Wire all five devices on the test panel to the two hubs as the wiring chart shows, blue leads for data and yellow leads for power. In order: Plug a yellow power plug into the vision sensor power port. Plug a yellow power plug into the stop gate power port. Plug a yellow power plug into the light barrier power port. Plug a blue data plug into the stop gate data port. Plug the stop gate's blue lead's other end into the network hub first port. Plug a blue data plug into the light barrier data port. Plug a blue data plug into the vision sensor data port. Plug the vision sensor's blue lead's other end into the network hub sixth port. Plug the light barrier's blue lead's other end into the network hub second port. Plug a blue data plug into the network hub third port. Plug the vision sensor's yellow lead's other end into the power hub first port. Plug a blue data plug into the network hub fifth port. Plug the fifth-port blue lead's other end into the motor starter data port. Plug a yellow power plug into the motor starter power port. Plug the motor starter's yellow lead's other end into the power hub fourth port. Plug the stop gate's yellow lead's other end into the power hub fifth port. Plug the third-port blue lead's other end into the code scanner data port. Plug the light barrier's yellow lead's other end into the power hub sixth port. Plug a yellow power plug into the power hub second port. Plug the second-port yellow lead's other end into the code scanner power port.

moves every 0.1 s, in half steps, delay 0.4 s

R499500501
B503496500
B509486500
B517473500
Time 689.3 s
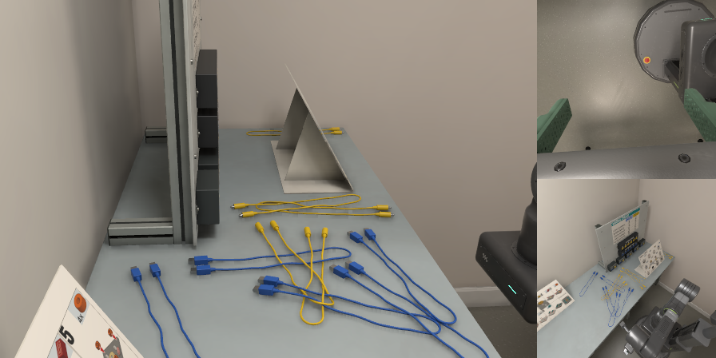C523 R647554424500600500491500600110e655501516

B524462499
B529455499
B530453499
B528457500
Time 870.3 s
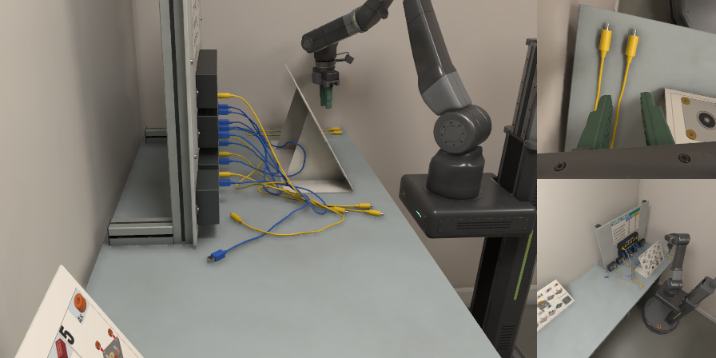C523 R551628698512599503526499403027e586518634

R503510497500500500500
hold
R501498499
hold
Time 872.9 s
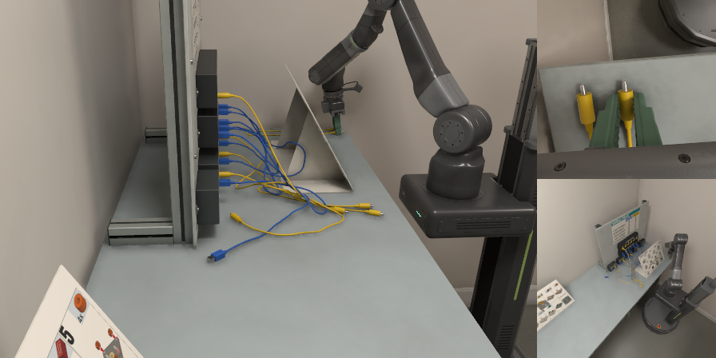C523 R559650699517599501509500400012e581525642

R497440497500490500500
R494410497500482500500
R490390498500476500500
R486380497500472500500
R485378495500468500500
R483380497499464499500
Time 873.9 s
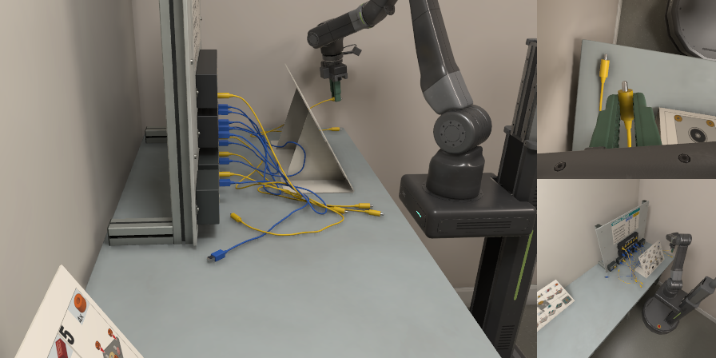C523 R556616698516599506536500407012e591514629

R453410497499442501500
R442432497499434501500
R435452495499430501500
R425472493499426501500
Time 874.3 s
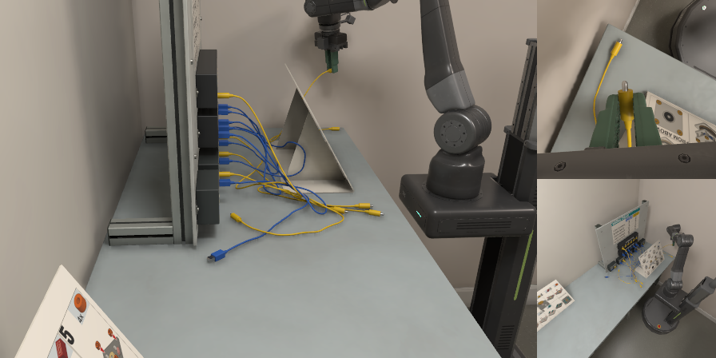C523 R550591698513599510564499423012e596509622

R422486493499424501500
R421496492499422501500
R422502490499422501500
R423508488499424501500
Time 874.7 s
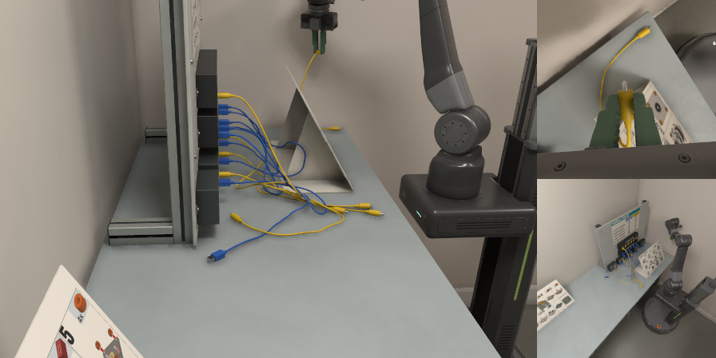C523 R535578697505599514595499470012e593510620

R423512485500424500500
R423516482500424500500
R424516480499424501500
R427520475499424501500
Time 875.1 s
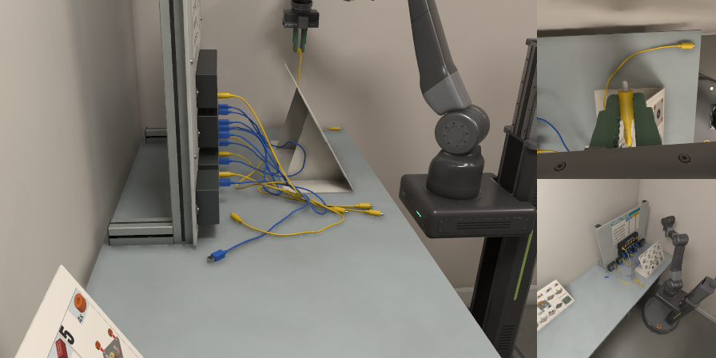C523 R517578695497599514596499527012e585514622

R429524471500426500500
R432530465500426500500
R435538462500428503500
R436552461500434506500
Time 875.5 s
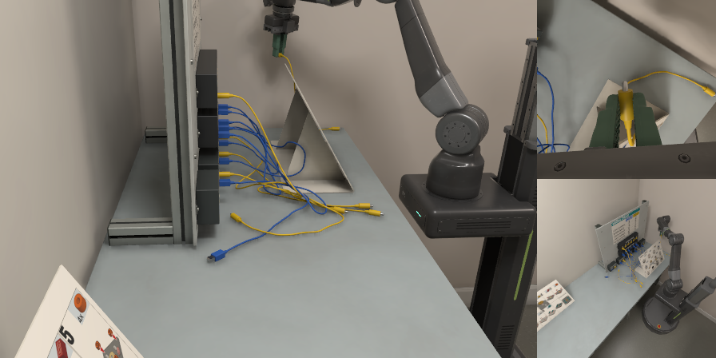C523 R500582691490599509566500575012e575520624

R439566464500442506500
R443586468501456504500
R450600473501470504500
R460600480501482504500
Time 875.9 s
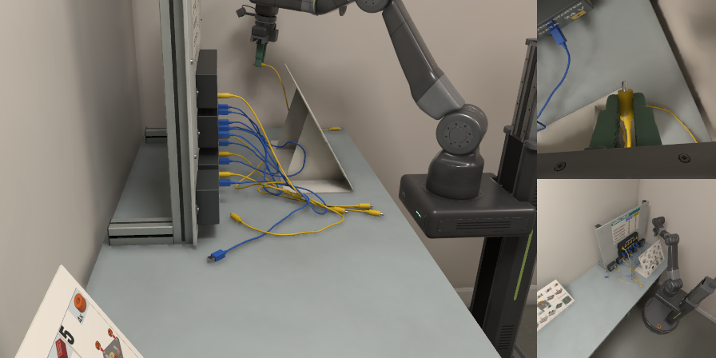C523 R485591684486599503519500598012e567526625

R465594486500490503500
R465592489
R464592487500498503500
R465576489
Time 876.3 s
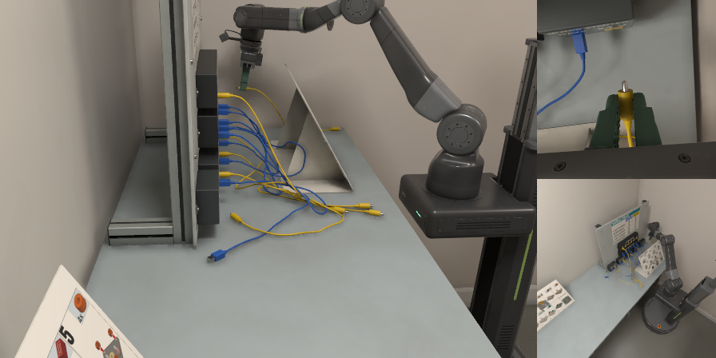C523 R474612678483599499494500600012e558534626

R471552492
R485526495500500500500
hold
hold
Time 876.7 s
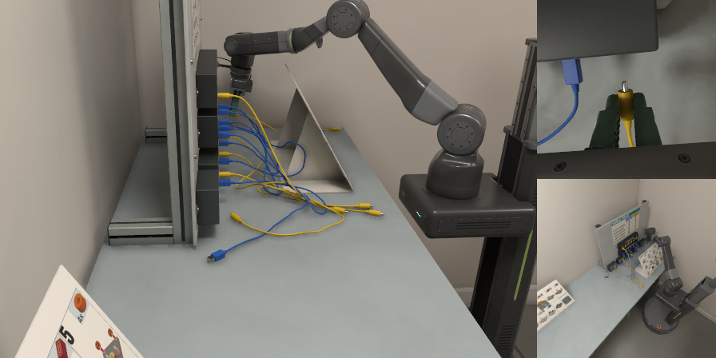C523 R466631676482598498492500600012e549544627

hold
hold
R496498498
R493498498501500501500
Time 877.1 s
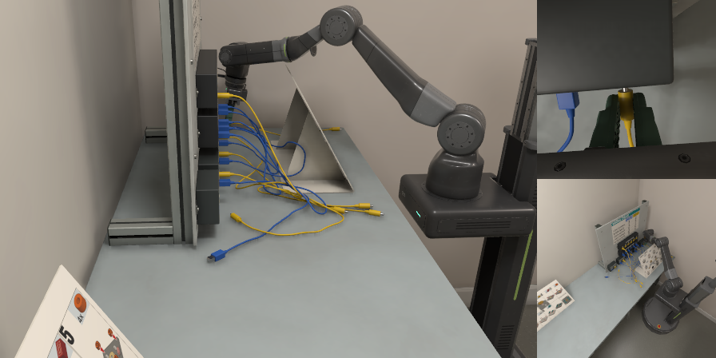C523 R463635676482598498492500600012e547546627

R492498497
R489496497
R489498497
R487498498
R479498498500500506500
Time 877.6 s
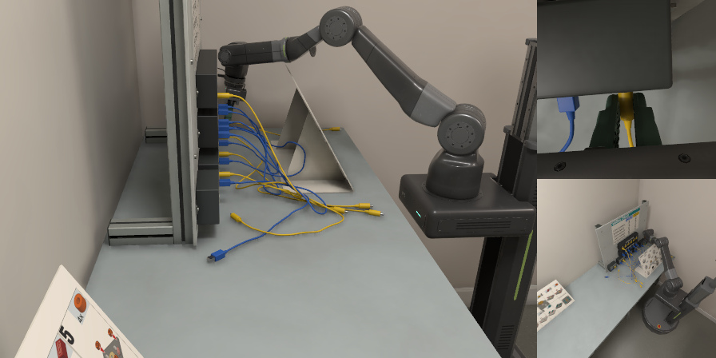C523 R462635676482598499492500600012e546547627

R470498498500500508500
R473498498
R484498498
R492498500501500504500
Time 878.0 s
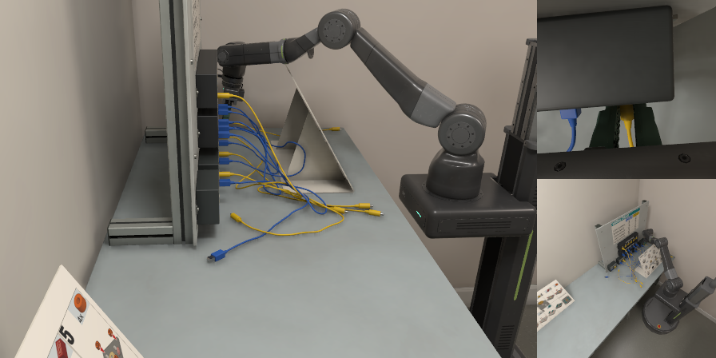C523 R460635676483598498491500600012e544550628

R499498499501500501500
R500498500
R499498499501500501500
hold
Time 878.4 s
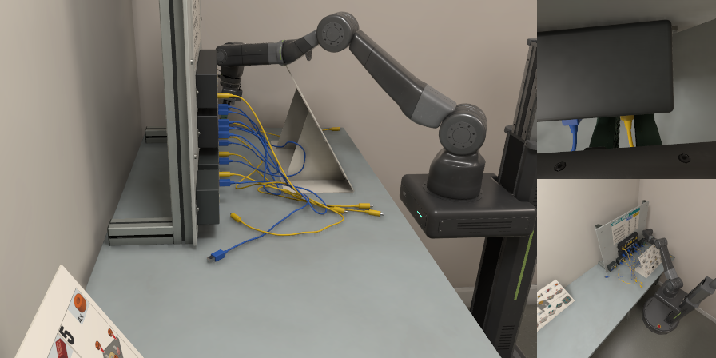C523 R459635675482598498491501600012e544551628

hold
R499498499
R501498499500500500515
hold
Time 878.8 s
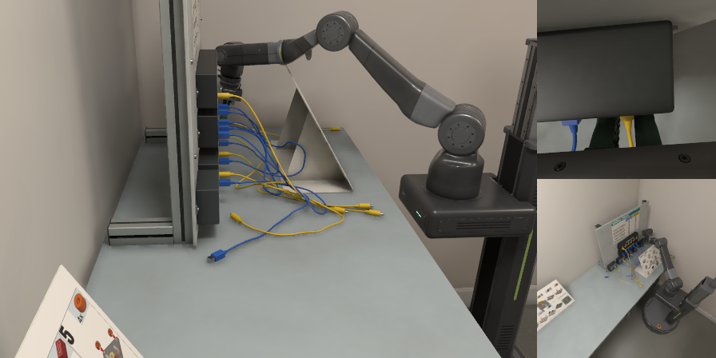C523 R459635675483598498491500600012e544550628

hold
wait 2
R501498499
R504492499
R513472499
